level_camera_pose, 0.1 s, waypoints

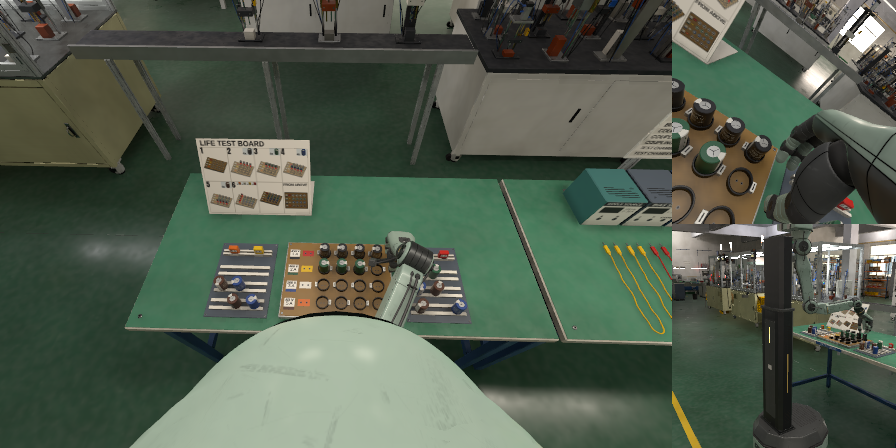R 181 864 463, -1 100 -1, 10 1 100, 45, tips 19 24 149, 31 88 149, 8 88 150, -14 48 80. Base. Head 0 55. Camera 979, 0 82 57, 100 0 0
R545716366499600499510501600045t500500500i500500500m500500500r500500500 B500500500 E500500

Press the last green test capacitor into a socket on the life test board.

R551716364500600499524501597044t500500499i500499500m501500500 B500500501 E499500
